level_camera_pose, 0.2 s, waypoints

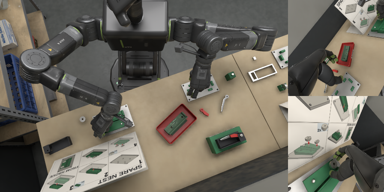R -182 951 66, 0 100 0, -67 0 -74, 42, tips 15 18 124, 24 75 125, 6 75 126, -10 40 66, -21 39 60. L 205 818 240, 0 100 0, 9 0 100, 52, tips 15 -13 124, 23 -80 125, 6 -81 125, -10 -41 66, -21 -39 59. Base. Camera 1009, 0 97 23, 100 0 0
R455738267500600500433500426042t500500500i500500500m500500500r500500500l500500500 L551704310500600500509500600052t500500500i500500500m500500500r500500500l500500500 B500500500

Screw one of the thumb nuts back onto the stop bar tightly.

R455738267500600501471501404042i500501500m500501500r500500499 Lt500501500
